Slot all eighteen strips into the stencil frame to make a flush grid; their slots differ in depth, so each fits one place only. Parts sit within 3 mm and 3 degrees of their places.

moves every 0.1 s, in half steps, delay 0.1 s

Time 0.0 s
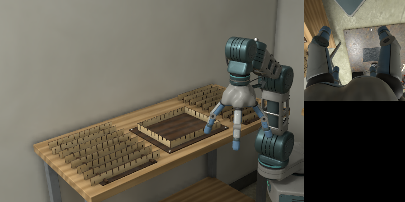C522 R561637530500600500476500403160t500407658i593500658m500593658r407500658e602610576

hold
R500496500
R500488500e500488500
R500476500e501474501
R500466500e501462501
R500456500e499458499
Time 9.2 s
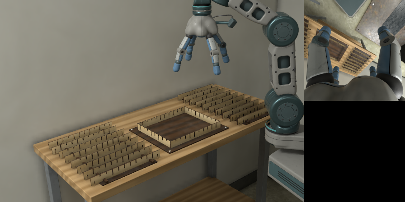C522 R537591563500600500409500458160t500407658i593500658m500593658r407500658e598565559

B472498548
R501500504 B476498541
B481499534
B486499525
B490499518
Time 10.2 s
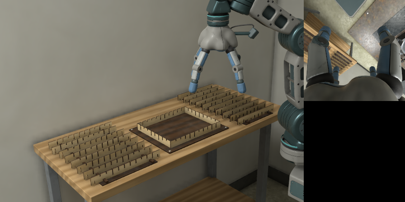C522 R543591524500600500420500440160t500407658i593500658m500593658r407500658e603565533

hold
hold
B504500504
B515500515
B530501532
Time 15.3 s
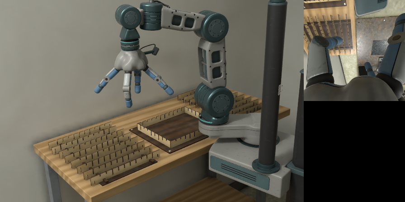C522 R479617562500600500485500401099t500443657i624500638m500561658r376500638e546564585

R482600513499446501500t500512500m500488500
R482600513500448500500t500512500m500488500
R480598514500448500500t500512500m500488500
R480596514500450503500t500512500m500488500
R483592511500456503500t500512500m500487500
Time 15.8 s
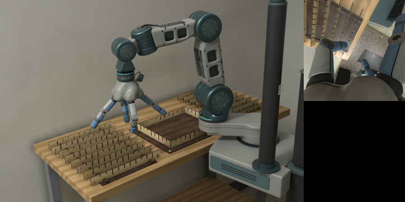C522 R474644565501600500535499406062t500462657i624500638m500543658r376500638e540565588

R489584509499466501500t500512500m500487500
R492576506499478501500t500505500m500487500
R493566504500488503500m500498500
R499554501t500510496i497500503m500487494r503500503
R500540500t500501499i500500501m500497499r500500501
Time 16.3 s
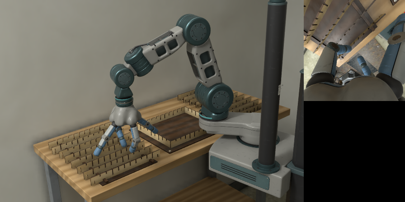C522 R471666568501600500560499420032t500475658i624500638m500526658r376500638e531568588

R500526500t500507496i497500503m500486494r503500503
R500514500500500500500t500512494i494500505m500478489r506500505
Rt500517491i493500506m500474484r507500506
Rt500512494i493500505m500482489r507500505
Rt500488507i506500495m500517510r494500495
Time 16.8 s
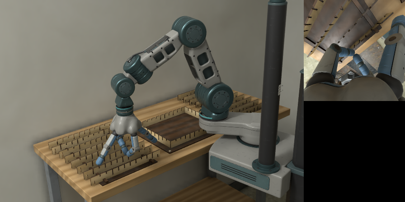C522 R471673568500600500561500421000t500490651i619500643m500505647r382500643e528569587

Rt500487507m500519510
Rm500516509
hold
hold
hold
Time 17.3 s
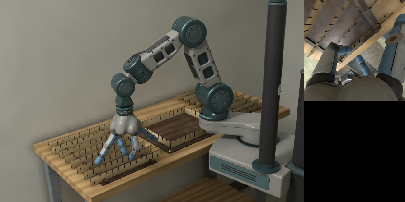C522 R471673568500600500561500420025t500478657i624500638m500522658r376500638e529569587

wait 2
R494514500t500505500m500495500
R487530499500502500500
R490538499t500505500m500494500
R496538499t500505500m500494500
R500528500t500505500m500494500
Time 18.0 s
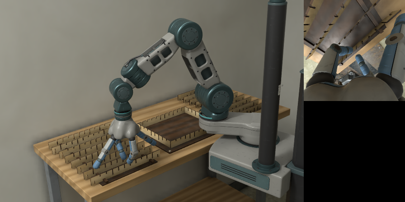C522 R469678567501600500560500420015t500483657i624500638m500517658r376500638e525571586

R501518501t500505500m500494500
R501508501t500505500m500494500
Rt500505500m500494500
R500500500m500497500
R500498500t500511493i498500501m500482488r502500501
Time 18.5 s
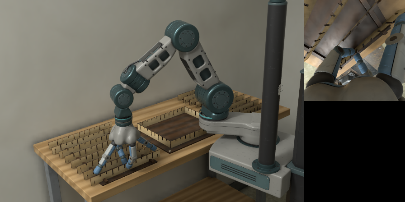C522 R469683567500600500560500420001t500489658i624500638m500510659r376500638e522572585

R500488500t500521485i495500504m500466473r505500504
R500476500t500529477i493500506m500457459r507500506
R500460500t500528478i493500505m500458461r507500505
R501452501t500528479i493500505r507500505
R504456507i493500505r507500505
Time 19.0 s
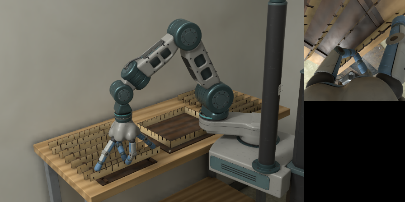C522 R469678567500600500560500420000t500492656i619500642m500508657r381500642e525571586

R511468520i493500505m500458461r507500505
R530484547
R550494572499500499500i493500505r507500505
R565498596
R574500610499500499500i493500505
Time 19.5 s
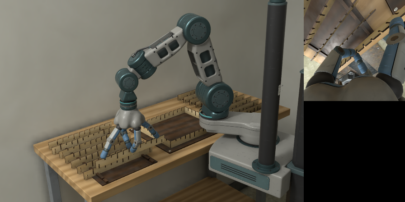C522 R476671577500600500560500420000t500492656i616500645m500508657r383500643e535567593

R578500614
R578500614
R578500614500500497500e574496542
R577500616499500496500e569498535
R577500616e565500537
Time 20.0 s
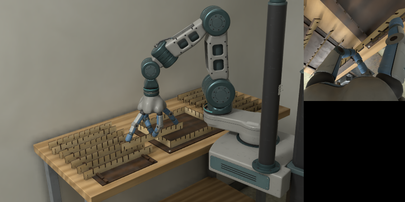C522 R496671607500600498560499420000t500492656i615500645m500508657r383500643e555564608

R577500616e564500546
R577498613e560498556
R571498604499500499500e555498558
R558500586e543500548
R544502566e531502534
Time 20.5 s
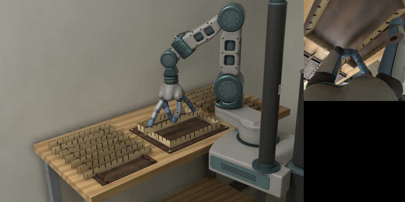C522 R517670637502600497560497420000t500492656i615500645m500508657r383500643e572564621

R528504540501502499500
R514508520
R504510507
R500510503
R500508500
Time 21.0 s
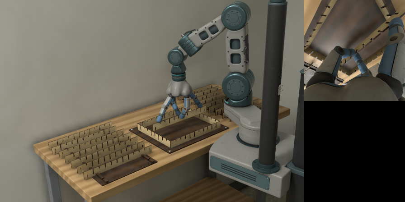C522 R524672647502600497560496420000t500492656i615500645m500508657r383500643e576564626

hold
R499502499
Rt500527480i493500505m500457460
R500500500
hold
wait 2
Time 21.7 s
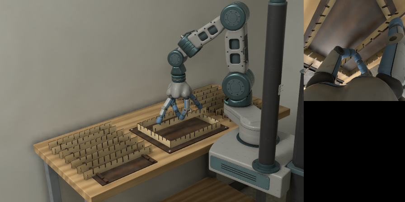C522 R524673647502600497560496420000t500492656i615500645m500507657r383500643e575564626

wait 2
R500502500499498499500
R499506501497498497500
R497510503
R497510503
R500510500
R500510500
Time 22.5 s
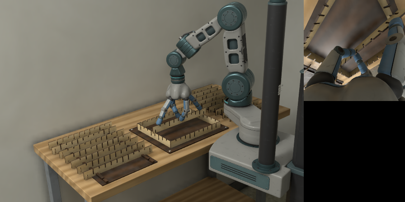C522 R523675647504600496560494420000t500492656i615500645m500507657r383500643e573565627

R500510500
R500510500
R500512500
R500512500
R500512500
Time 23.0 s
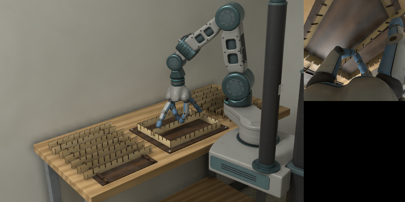C522 R523678647504600496560494420000t500492656i615500645m500507657r383500643e571565628

R500510500e497504511
R500512500e499506513
R501512501e497504508
R500510500e494504506
R500508500
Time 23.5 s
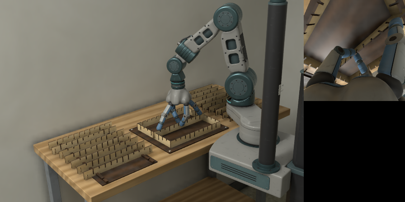C522 R524681647504600496560494420000t500492656i615500645m500507657r383500643e569566630

R500506500m500457459
hold
hold
R500500500t500521486i495500503m500465471r505500504
R500498500t500507496i498500501m500487492r502500501
R500496500t500499500i500500501m500501500r501500500
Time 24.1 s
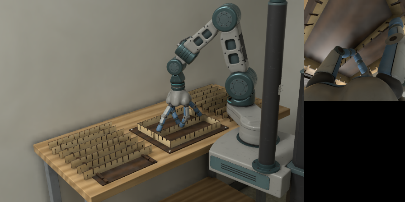C522 R524682647504600496560495420000t500491656i615500645m500508657r382500643e568566631

R500492500t500497500m500503500r501500500
R500486500t500496499m500504499r500500501
R500478500t500487500i504500497m500514499r498500499
R497468497i505500496m500512500r496500497
R493464490t500493501i505500496m500508500r495500496
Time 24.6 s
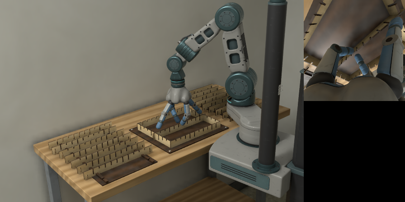C522 R523678647504600496560495420017t500481656i617500644m500517657r382500643e571566630

R473466468t500499501i505500495r495500496
R450474445i504500496
R428488420500500500500
R413498400501500501500i502500498
R406500390
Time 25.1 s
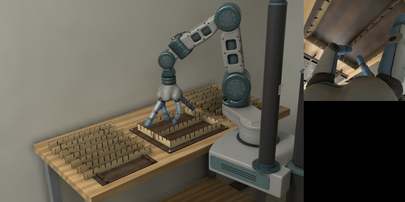C522 R511672633503600496560495420025t500478658i623500639m500522657r376500638e569565626

R403498390501500501500
R403500390503500503500
R405500389
R405500389
R406500393500500503500
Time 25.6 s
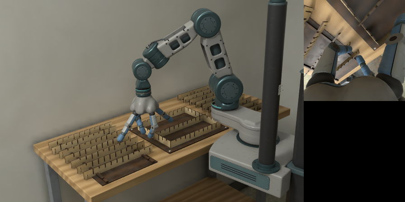C522 R485672603503600499560497420025t500478658i624500638m500522657r376500638e546567615

R412502398501500504500
R418502407
R436506428
R456512451500498503500
R477514475
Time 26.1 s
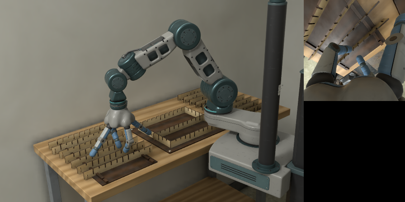C522 R464673580502600500560499420025t500478658i624500638m500522657r376500638e525574599

R491512489
R497510497
R500508500
hold
hold
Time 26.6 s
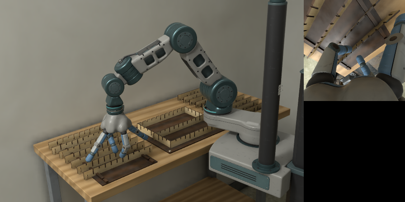C522 R462676577501600500560500420025t500478658i624500638m500522657r376500638e522576596

hold
hold
R500500500
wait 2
R500510500t500505500m500496500
R500520500
R501526501t500505500m500496500
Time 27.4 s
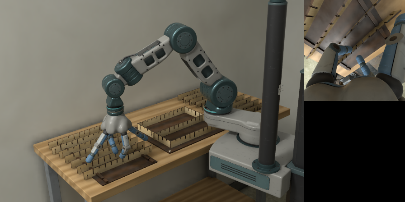C522 R462677577500600500561500420021t500480658i624500638m500520657r376500638e521576596

R501526501t500505500m500496500
R500520500t500505500m500496500
R499512499t500506500m500496500
R500506500t500506500m500496500
Rt500506500m500495500
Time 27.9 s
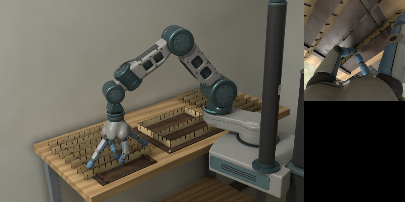C522 R462683577500600500561500420007t500489658i624500638m500515657r376500638e519578596

Rt500505499m500495500
R500498500t500501499m500495500
R500488500t500512493i499500501m500484490r501500501
R500474500t500523484i496500504m500468476r504500504
R500460500t500531476i493500506m500459462r507500506
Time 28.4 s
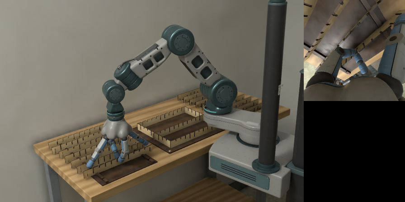C522 R462681577500600500561500420000t500493657i623500639m500510657r377500639e519578596

R500452500500502500500t500529477i493500506r507500506
R503456506500506500500t500529478i493500505r507500505
R507468513500512500500i493500505r507500505
R518484530500532500500i493500505r507500505
R528494548499550499500
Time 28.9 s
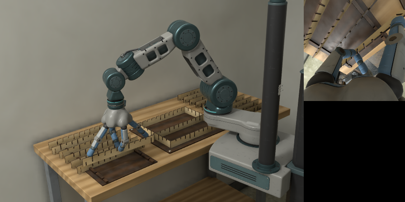C522 R463671579500600500554500416000t500494656i618500643m500510657r382500643e524574598

R537498565499566499500i493500505r507500505
R543500573499576499500
R544500575499580499500
R544500575499580499500
R543500576499580499500
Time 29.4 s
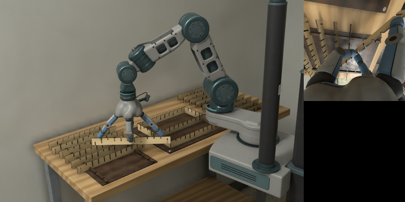C522 R473671597499600498491498400000t500494656i617500644m500510657r382500643e534570607

R544500578500580500500
R545498576500578500500
R544498575499578499500
R544500575499580499500
R544500575500580500500
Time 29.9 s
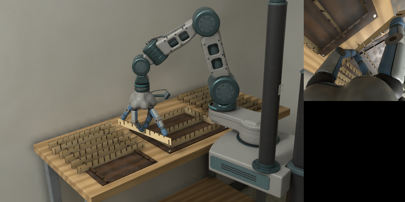C522 R485671617498600498426497433000t500494656i617500644m500510657r382500643e546566615

R545500576500580500500e540496525
R545500576500580500500e537498525
R543500576500580500500t500528479i493500505m500459462
R543500573500578500500
R544500575500578500500
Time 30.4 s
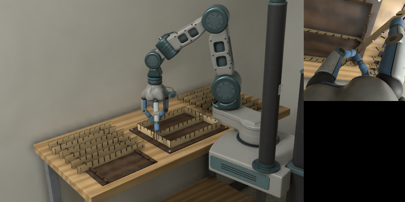C522 R498671638497600500400497503000t500494656i616500644m500510657r382500643e557565621

R545498576501578501500
R544500572503576500500
R540500568501572499500
R531500556500560500500
R524502544501546501500
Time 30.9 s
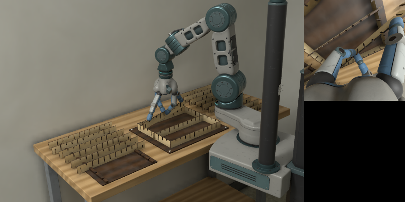C522 R509671657497600503426496567000t500494656i616500645m500510657r382500643e562565624

R516504527501528501500
R507506513500514500500
R501508504
R500510500
R501508499
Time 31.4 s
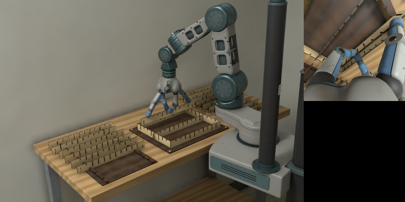C522 R512672662497600503440496580000t500494656i616500645m500510657r382500643e562565626

R500506500
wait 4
Rt500527480i493500505m500458461
hold
hold
R501502499
R504506499501500501500
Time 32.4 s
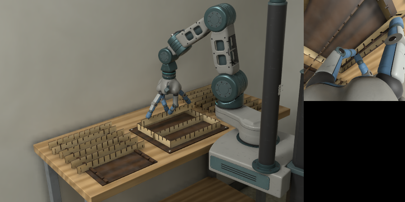C522 R512673662497600503439496579000t500494656i616500645m500510657r382500643e561565627

R504508499
R503510500
R500510500
R500510500
R500510500
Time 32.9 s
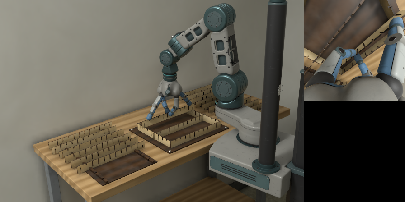C522 R513676662497600504439495579000t500494656i616500645m500510657r382500643e561565627

R500512500
R500512500
R500512500
R500510500
R500510500
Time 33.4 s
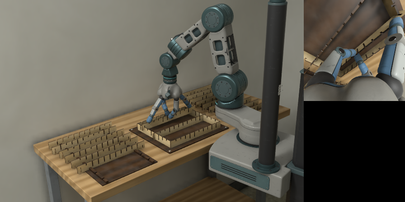C522 R513679662497600504439495579000t500494656i616500645m500510657r382500643e559566628

R500512500
R500512500
R500510500m500458460
R500508500
R500506500
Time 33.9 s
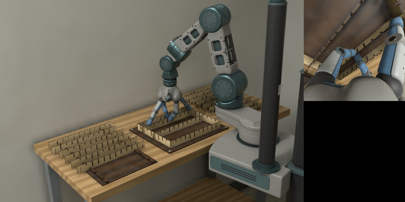C522 R513682662497600504439495579000t500494656i616500645m500510657r382500643e557566630

hold
hold
R500500500500500500500t500521486i495500504m500466471r505500504
R500498500t500507496i498500501m500487492r502500501
R500496500t500499500i500500499m500501500r501500500
R500492500t500497500i500500499m500503500r501500500
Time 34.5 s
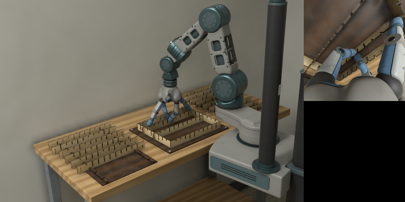C522 R513682662496600504439495579000t500493657i616500645m500511657r381500643e557567630

R500486500t500495499i500500501m500504499r501500501
R500478500t500486499i503500498m500512499r498500499
R497468497t500487500i505500496m500510500r497500498
R493462490t500492501i506500495m500506501r495500496
R479466470i505500496
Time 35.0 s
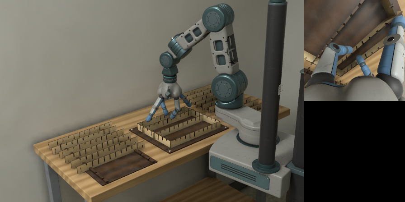C522 R512676661496600504439495579024t500479656i620500642m500522657r380500642e560566628

R460476449r497500497
R440488427499500499500i502500498
R429496410r499500499
R425500403497500497500
R425500400
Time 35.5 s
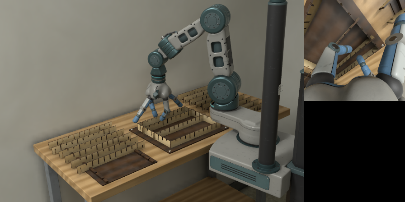C522 R498672644497600503439496579025t500478657i624500639m500522658r376500638e556565620

R422500400
R423500398499500499500
R423500398
R423500401497500500500
R423500401
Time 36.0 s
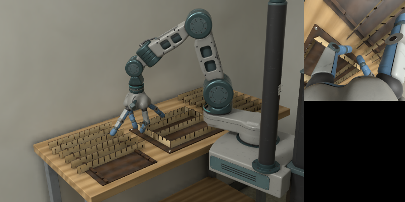C522 R477672617499600502440498580025t500478657i624500638m500522658r376500638e540567610

R423500401497500500500
R428502405
R435502415497500500500
R449506435
R465510456
